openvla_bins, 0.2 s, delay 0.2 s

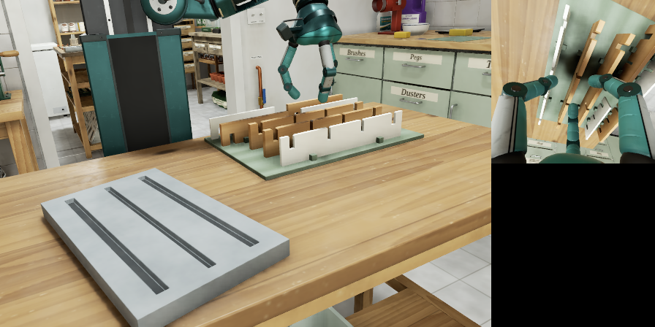R 135 -142 800, 6 93 36, -28 -33 90, 55, tips 0 -36 153, 31 18 152, -31 18 152. Base. Camera 289, -6 -93 -36

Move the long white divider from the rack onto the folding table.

142 140 129 128 118 123 95 128 128 128 128 128 128 128 128 128 128 128 128
